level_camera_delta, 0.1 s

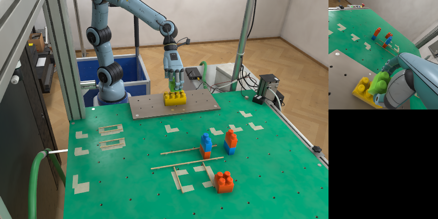R 78 690 1171, 0 100 0, 21 0 -98, 49, tips 18 21 148, 28 88 149, 8 88 149, -12 51 67, -26 49 61. Camera 815, 2 59 81, 100 -3 0

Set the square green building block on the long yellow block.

R498516502500500501485t503536491i498482496m499482495r500500500l501500500
